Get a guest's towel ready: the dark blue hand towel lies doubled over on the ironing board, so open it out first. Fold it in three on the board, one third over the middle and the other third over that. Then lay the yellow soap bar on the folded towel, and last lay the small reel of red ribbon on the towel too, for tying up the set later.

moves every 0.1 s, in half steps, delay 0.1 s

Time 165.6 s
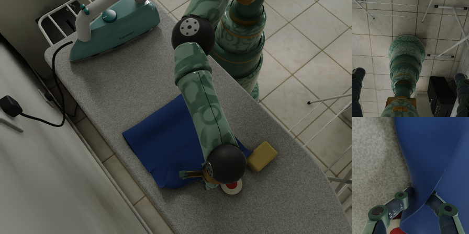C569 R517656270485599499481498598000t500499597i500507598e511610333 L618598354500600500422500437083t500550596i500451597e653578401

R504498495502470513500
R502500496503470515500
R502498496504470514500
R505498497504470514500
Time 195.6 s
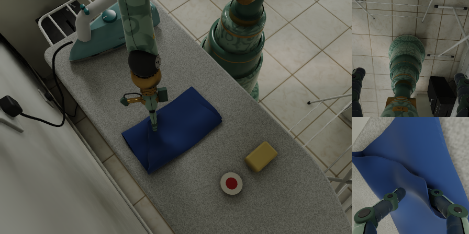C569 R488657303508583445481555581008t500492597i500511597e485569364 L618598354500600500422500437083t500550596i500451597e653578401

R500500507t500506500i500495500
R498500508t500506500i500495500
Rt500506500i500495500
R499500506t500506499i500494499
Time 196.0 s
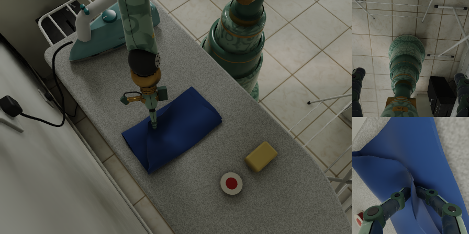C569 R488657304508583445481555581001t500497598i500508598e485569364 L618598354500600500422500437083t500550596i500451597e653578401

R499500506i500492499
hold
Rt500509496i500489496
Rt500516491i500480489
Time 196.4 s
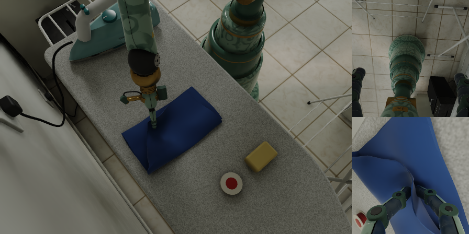C569 R488657305508583445481555581000t500497599i500508599e485569364 L618598354500600500422500437083t500550596i500451597e653578401

Rt500522486i500473481
Ri500472481
Rt500522486
hold
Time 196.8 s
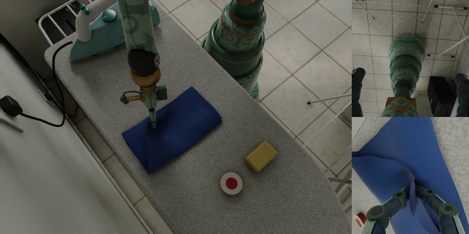C569 R488657304508583445481555581000t500497598i500507598e485569364 L618598354500600500422500437083t500550596i500451597e653578401

R501488504503500501500
R503470508508500502500
R504458509511500502500
R507456510511500502500
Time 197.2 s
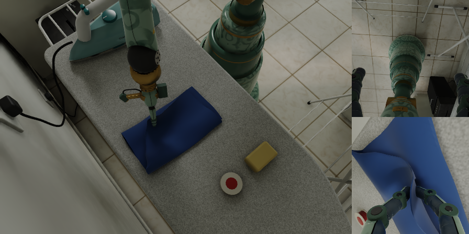C569 R488652305507586450480551584000t500497598i500507598e487564365 L618598354500600500422500437083t500550596i500451597e653578401

R507456510514500503500
R507454510519500504500
R508456509519500504500
R507462507517500503500
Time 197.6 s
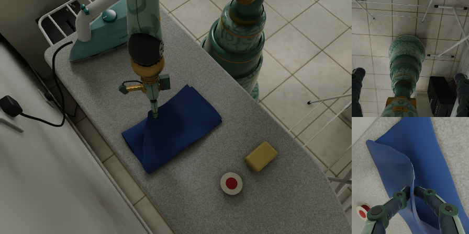C569 R490643307504592461479539590000t500497598i500507598e494555365 L618598354500600500422500437083t500550596i500451597e653578401

R504472507511500502500
R502486503
hold
hold
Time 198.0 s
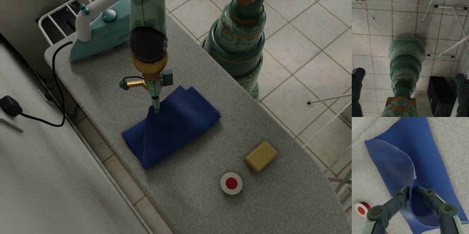C569 R491640308503594466478534591000t500497598i500507598e496553365 L618598354500600500422500437083t500550596i500451597e653578401

hold
hold
hold
hold
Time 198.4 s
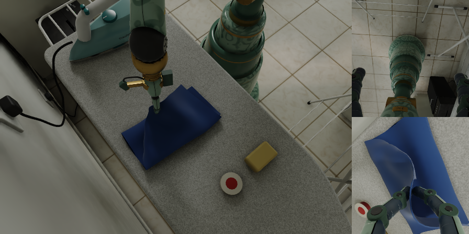C569 R491640307503594466478534591000t500497598i500507598e496553365 L618598354500600500422500437083t500550596i500451597e653578401

R499498503500498500500
R501498504497482499500
R501496504496466501500
R499496503496458501500
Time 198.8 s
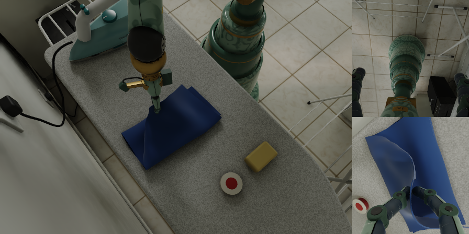C569 R491640308508593465467536587000t500497598i500507598e492555368 L618598354500600500422500437083t500550596i500451597e653578401

R502496503497456499500
R502496503496456501500
R501498504496456501500
R499496503496456501500
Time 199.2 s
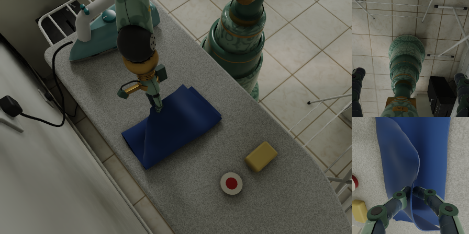C569 R491639308519592467440538570000t500497598i500507598e485562373 L618598354500600500422500437083t500550596i500451597e653578401

R502496503496456501500
R502496503496458501500
R502498503497460499500
R501498502498474501500
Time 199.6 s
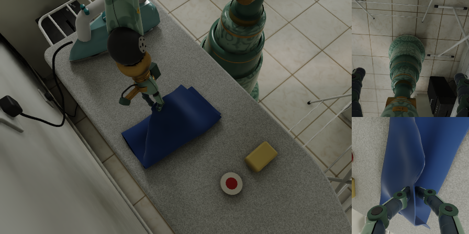C569 R492639308529592472421539547000t500498598i500507598e481568375 L618598354500600500422500437083t500550596i500451597e653578401

hold
hold
hold
hold
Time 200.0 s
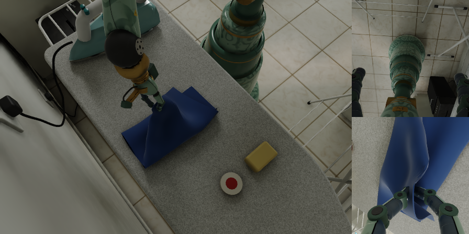C569 R491639308529592473419539543000t500498598i500507598e480569375 L618598354500600500422500437083t500550596i500451597e653578401

hold
hold
hold
hold
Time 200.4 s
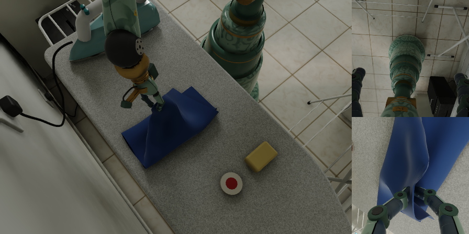C569 R491639308529592473419539543000t500498598i500507598e480569375 L618598354500600500422500437083t500550596i500451597e653578401

hold
hold
hold
hold
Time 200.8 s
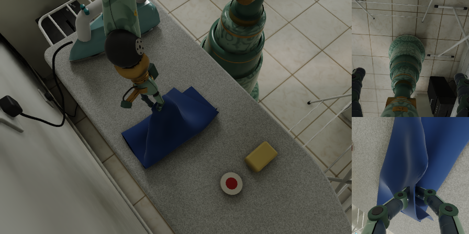C569 R491639308529592473419539543000t500499598i500507598e480569375 L618598354500600500422500437083t500550596i500451597e653578401

hold
hold
hold
hold
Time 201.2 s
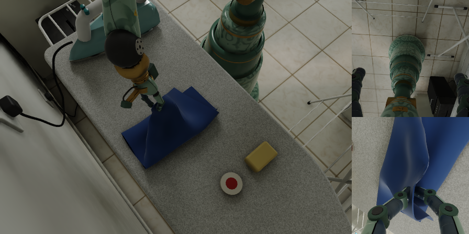C569 R491639308529592473419539543000t500499598i500507598e480569375 L618598354500600500422500437083t500550596i500451597e653578401

hold
R506512501504508502500
R513526498508514504500
R520526494510516508500
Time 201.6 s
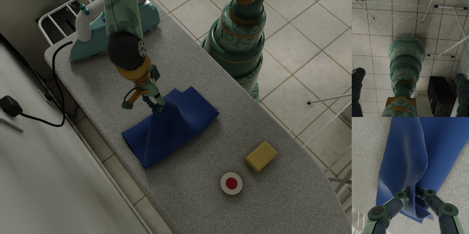C569 R493642307527593474421536549000t500499598i500507598e482568372 L618598354500600500422500437083t500550596i500451597e653578401

R525520491510514512500
R533512488514512515500
R536504486515512516500
R536502486517512518500
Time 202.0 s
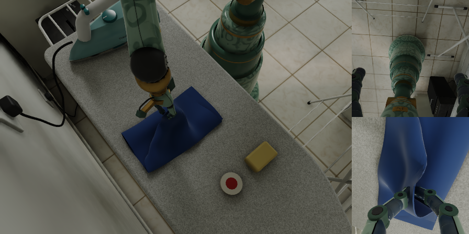C569 R499645304514597482423522560000t500498598i500507598e488564362 L618598354500600500422500437083t500550596i500451597e653578401

R535504484517510518500
R531504482515510516500
R530504480515512516500
R528506481515512516500
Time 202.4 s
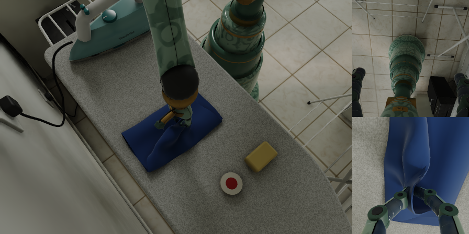C569 R506647300500600494427504568000t500498598i500507598e496564352 L618598354500600500422500437083t500550596i500451597e653578401

R525506484513510513500
R516502492507506507500
hold
hold
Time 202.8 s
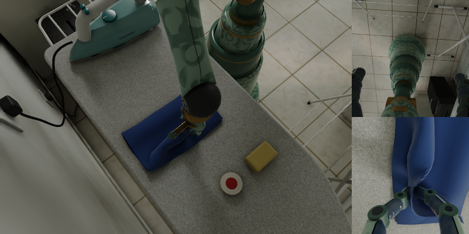C569 R510648298493600500430495571000t500498598i500507598e500566347 L618598354500600500422500437083t500550596i500451597e653578401

hold
hold
hold
hold
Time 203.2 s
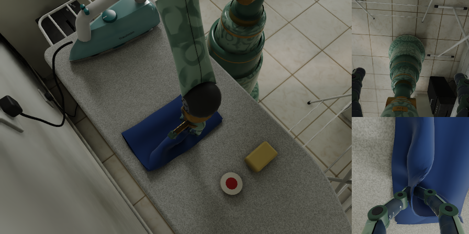C569 R510648298493600500430495571000t500498598i500507598e500566347 L618598354500600500422500437083t500550596i500451597e653578401

R505496497493512497500
R509496492488524493500
R510496489487528492500
R511496488487528492500
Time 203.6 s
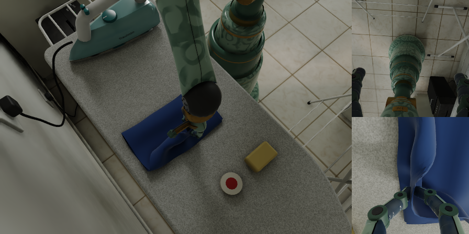C569 R511648295497600494441503580000t500498598i500507598e500566347 L618598354500600500422500437083t500550596i500451597e653578401

R511496488485528491500
R512496490485526491500
R512498490486528493500
R511500488487528494500
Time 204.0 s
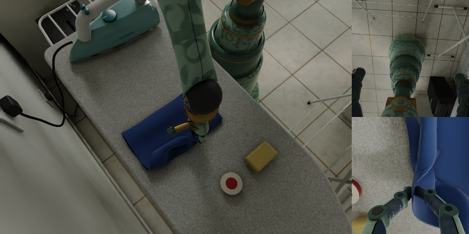C569 R514647292501599484459515590000t500498598i500507598e501564347 L618598354500600500422500437083t500550596i500451597e653578401

R512502485487528494500
R512502485486528497500
R515502486486528497500
R514502488486526497500
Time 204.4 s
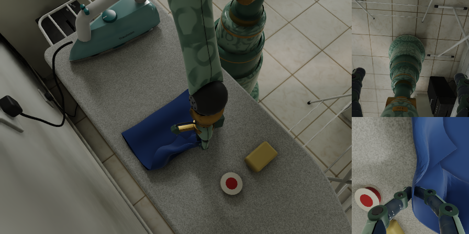C569 R517648288500596474480526594000t500499598i500507598e507562344 L618598354500600500422500437083t500550596i500451597e653578401

R508502495491516497500
hold
hold
hold
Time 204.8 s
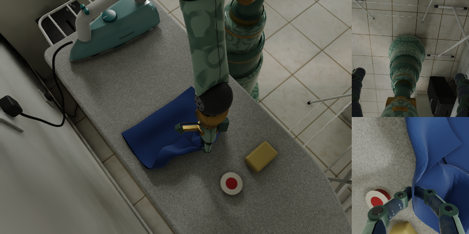C569 R518649287499595470487530595000t500499598i500507598e509562343 L618598354500600500422500437083t500550596i500451597e653578401

R501506497
R502514492
R502518492
R503516493500502500500
